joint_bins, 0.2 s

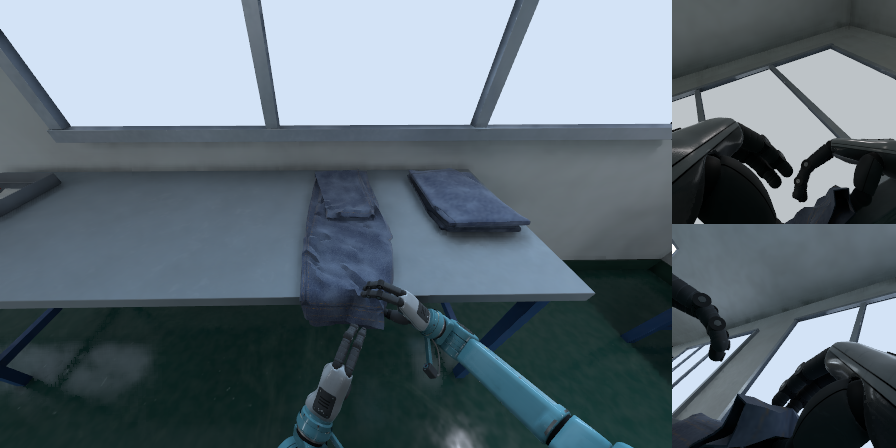R joints 24 29 -37 77 -13 60 49, 477 -76 15, 37 91 -21, 9 19 98, 32, tips 15 23 124, 21 70 125, 4 70 125. L joints 6 15 -59 91 40 52 -41, 387 -44 -2, 87 -46 -18, -16 8 -98, 51, tips 15 -14 124, 21 -80 125, 4 -80 126. Torso joints 227. Base. Head 0 40. Camera 187 0 490, 77 0 -64, 0 -100 0

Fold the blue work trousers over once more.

128 128 128 129 128 127 128 83 128 128 128 128 128 128 128 128 128 136 107 123 92 116 158 132 131 128 128 128 128 129 128 128 129 128 127 128 128 128 128 128
